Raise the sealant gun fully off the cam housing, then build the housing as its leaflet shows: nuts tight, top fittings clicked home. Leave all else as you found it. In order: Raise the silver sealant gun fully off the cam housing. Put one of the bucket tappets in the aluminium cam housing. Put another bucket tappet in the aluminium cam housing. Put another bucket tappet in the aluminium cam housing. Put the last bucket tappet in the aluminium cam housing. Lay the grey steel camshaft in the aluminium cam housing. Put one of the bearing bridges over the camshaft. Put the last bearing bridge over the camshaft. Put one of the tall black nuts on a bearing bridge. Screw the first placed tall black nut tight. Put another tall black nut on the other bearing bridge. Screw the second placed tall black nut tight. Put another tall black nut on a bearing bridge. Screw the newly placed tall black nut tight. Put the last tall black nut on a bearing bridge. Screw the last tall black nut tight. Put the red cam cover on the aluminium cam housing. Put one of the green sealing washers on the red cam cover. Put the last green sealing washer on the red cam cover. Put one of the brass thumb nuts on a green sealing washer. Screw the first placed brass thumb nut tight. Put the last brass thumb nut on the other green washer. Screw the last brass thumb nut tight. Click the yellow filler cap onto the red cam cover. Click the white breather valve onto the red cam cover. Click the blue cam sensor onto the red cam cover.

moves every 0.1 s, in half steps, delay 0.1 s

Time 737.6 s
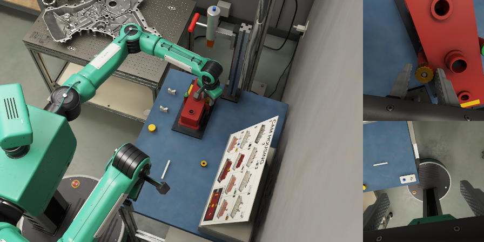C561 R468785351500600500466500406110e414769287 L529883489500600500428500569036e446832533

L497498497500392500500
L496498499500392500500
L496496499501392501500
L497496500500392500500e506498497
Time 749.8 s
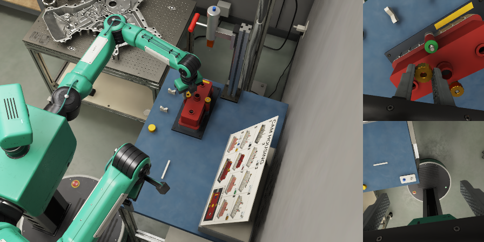C561 R468785351500600500466500406110e414770287 L506875491500600500585500552026e430829542

L489502531500466500500
L492508520500476500500
L494512511500486500500
L496510504
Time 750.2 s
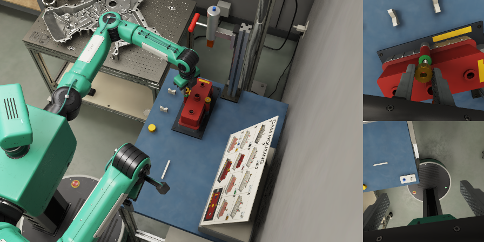C561 R468785351500600500466500406110e414770287 L505876497499600500572501570026e425827544

L497506500
L499502499
hold
hold
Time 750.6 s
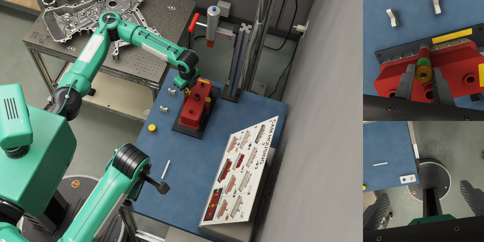C561 R468785351500600500466500406110e414770287 L505878497499600500571501570026e424827545

hold
L497498497501498499500
L499500499
L499504499
L497506500
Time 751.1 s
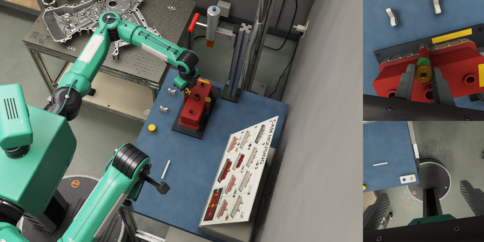C561 R468785351500600500466500406110e414770287 L505878497500600500570500571026e425827545

L497508500
L499508499
L499506499
L499506499
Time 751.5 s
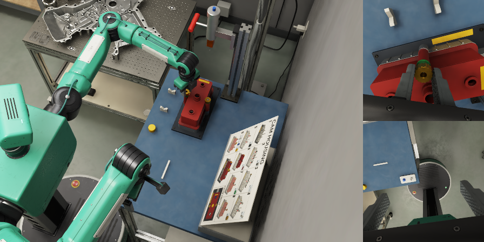C561 R468785351500600500466500406110e414770287 L505881497500600500570500571026e425827545

L499506499
L497508497
L496508499
L496510499
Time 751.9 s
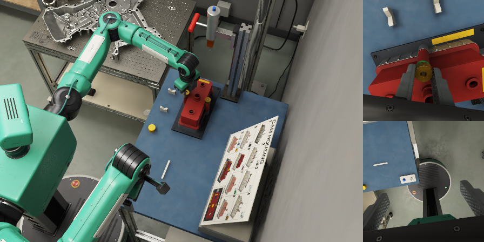C561 R468785351500600500466500406110e414770287 L505882497500600500570500571025e425827545

L497512500
L497498500
hold
hold
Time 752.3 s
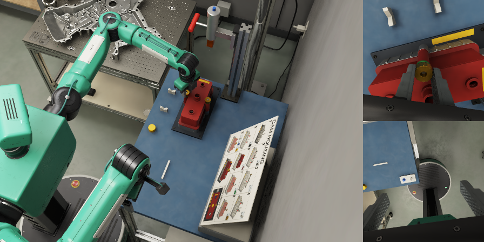C561 R468785351500600500466500406110e414770287 L505882497500600500570500571025e425827545

hold
hold
hold
L496498499500546500500
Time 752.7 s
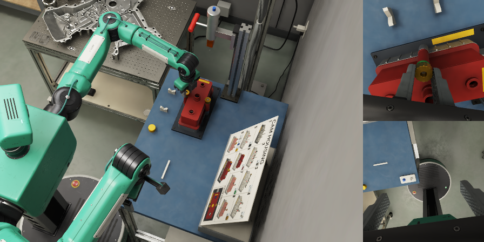C561 R468785351500600500466500406110e414770287 L505882497500600500570500571025e425827545

L496498499500590500500
L496498499500612500500
L497500497500612500500
L499498499500616500500
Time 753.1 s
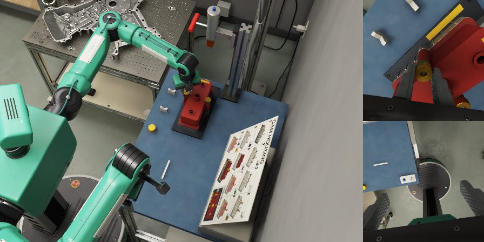C561 R468785351500600500466500406110e414770287 L505882497500600500599500517025e424827545

L499498499500614500500
L499498499500614500500
L499498499500614500500
L499498499500614500500
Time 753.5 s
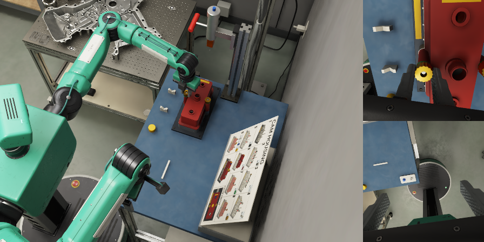C561 R468785351500600500466500406110e414770287 L505882497500600500579500439025e424827545

L499498499500614500500
L499498499500612500500
L500498497500612500500
L500498497500614500500
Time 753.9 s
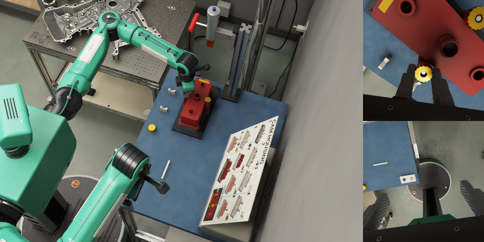C561 R468785351500600500466500406110e414770287 L505882498500600500510500400025e424826545

L500498497500614500500
L499498496500614500500
L499498496500616500500
L499498496500614500500
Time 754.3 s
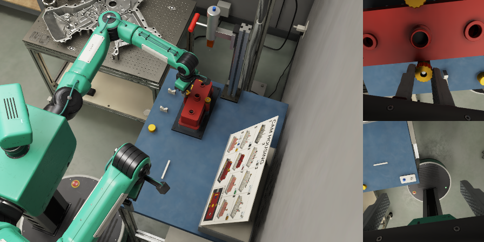C561 R468785351500600500466500406110e414770287 L505882498500600500433500425025e424826545

L499498496500614500500
L497498494500614500500
L499498493500614500500
L497498494499614501500
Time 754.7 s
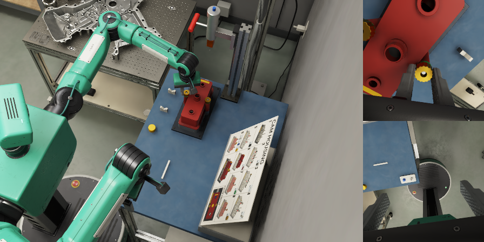C561 R468785351500600500466500406110e414770287 L505882498500600500400500498025e424826545

L497498494499614501500
L497498494499614501500
L497498494499616501500
L496498496499614501500
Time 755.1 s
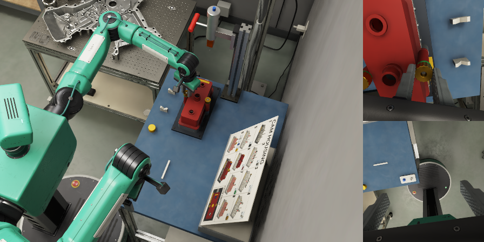C561 R468785351500600500466500406110e414770287 L505882498500600501431499572025e425826545

L496498496500612500500
L494498497500614500500
L494498497499606501500
L494498497500568500500
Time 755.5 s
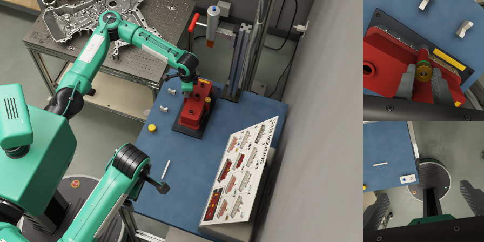C561 R468785351500600500466500406110e414770287 L505882498500600501505499600025e424826545

L494498497500520500515
L494498497500462500511
L494498497499416501500
L494498497499394501500
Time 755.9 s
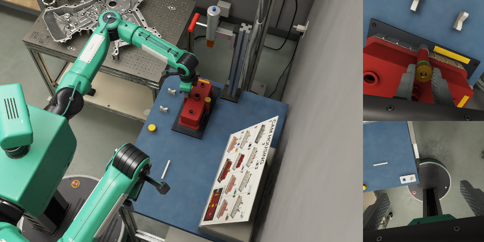C561 R468785351500600500466500406110e414770287 L505882498501600501506499600025e424826545

L494498497501390501500
L494498497500388500500
L497498497500390500500
L499498499500392500500
